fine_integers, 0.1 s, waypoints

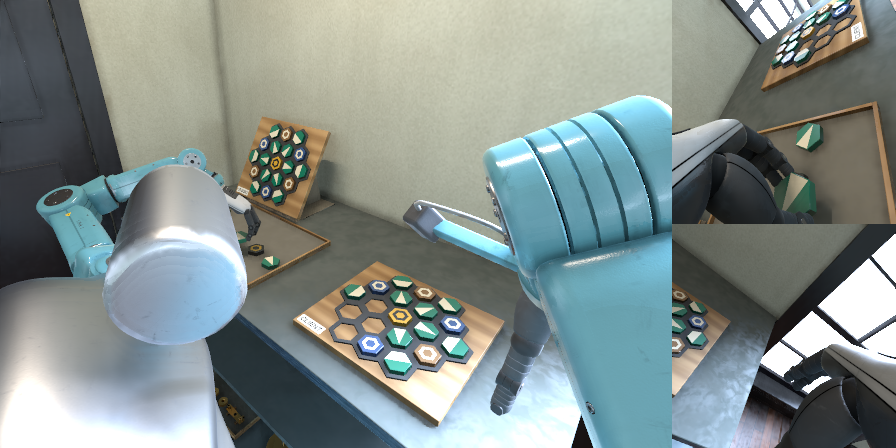R 482 -297 296, 0 0 -100, 100 0 0, 96, tips 15 -12 123, 21 106 124, 4 106 125. L 465 463 72, 0 1 -100, -81 59 1, 39, tips 15 -19 125, 21 -73 125, 4 -74 125. Base. Camera 199 -374 550, 51 73 -46, 83 -56 3
48153,-29730,29571,22207,22212,-16,9600,1505,-1194,12310,2121,10563,12425,405,10616,12531,46531,46301,7157,14242,-27979,-109,3917,1534,-1932,12468,2123,-7344,12550,381,-7353,12521,0,0,0

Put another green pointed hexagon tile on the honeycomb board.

48157,-29727,29564,22209,22215,-5,9600,1501,-1189,12311,2123,10560,12426,403,10614,12531,48848,41435,7501,13752,-28198,44,2469,1593,-3165,12256,2099,-6510,12415,397,-6824,12452,-34,34,4
